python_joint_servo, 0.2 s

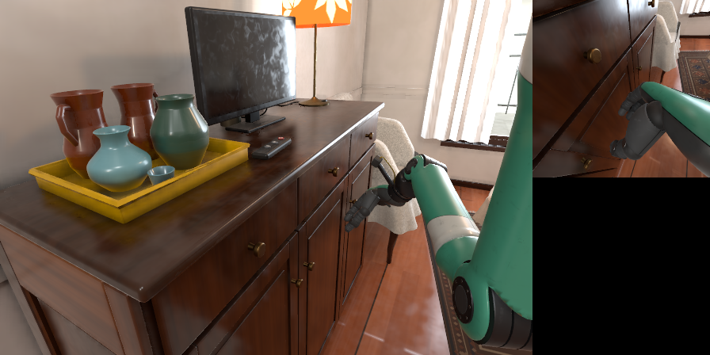R joints 69 -5 106 27 -71 22, 383 -382 828, 54 34 -77, 23 -94 -26, 60, tips 21 18 153, 30 98 155, 5 98 154. Camera 179 407 1312, 49 -78 -39, -86 -51 -4
arm.servo_j([1.208, -0.092, 1.853, 0.468, -1.247, 0.385])
arm.gripper.move(0.060)
arm.move_thumb(0.021, 0.018, 0.153)
arm.move_index(0.030, 0.098, 0.155)
arm.move_middle(0.005, 0.098, 0.154)

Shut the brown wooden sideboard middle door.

finish()
